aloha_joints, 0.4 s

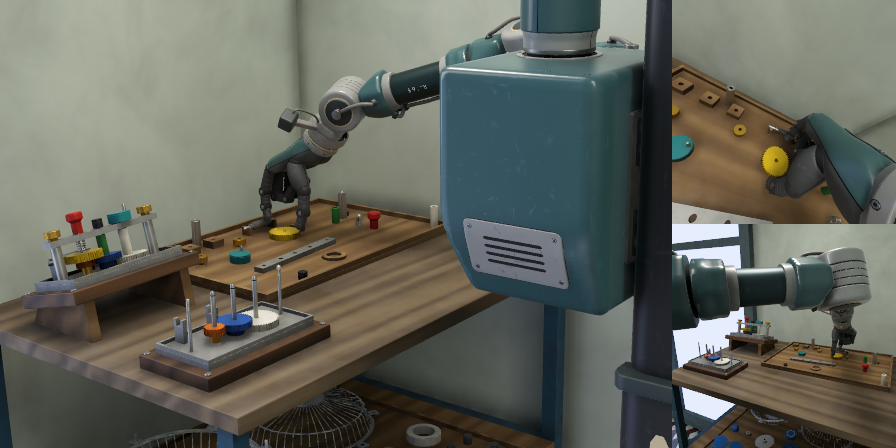R joints 95 49 -114 66 -91 35 -148, 715 -319 41, 4 14 -99, 99 -11 2, 42, tips 15 8 124, 15 86 125, 6 44 74, -10 40 66, -22 39 60. Torso joints 626. Camera -471 956 518, 62 -74 -27, -77 -64 -3
[1.666, 0.850, -1.990, 1.160, -1.586, 0.619, -2.590, 0.43, 0.015, 0.008, 0.124, 0.015, 0.086, 0.125, 0.006, 0.044, 0.074, -0.010, 0.040, 0.066, -0.022, 0.039, 0.060, 0.626]

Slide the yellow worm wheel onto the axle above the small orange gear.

[1.694, 0.838, -2.052, 1.194, -1.706, 0.623, -2.354, 0.39, 0.015, 0.010, 0.124, 0.015, 0.083, 0.125, 0.006, 0.043, 0.074, -0.011, 0.040, 0.066, -0.021, 0.039, 0.060, 0.626]
